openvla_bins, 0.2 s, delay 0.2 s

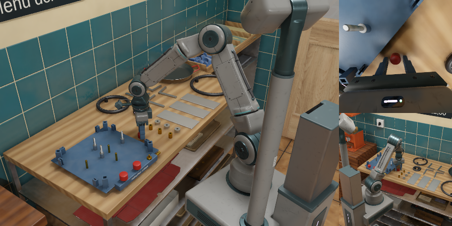R -117 85 1434, 0 85 53, -19 -52 84, 42. Base. Camera 845, 0 -85 -53

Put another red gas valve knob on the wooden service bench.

128 112 102 128 126 127 97 128 128 128
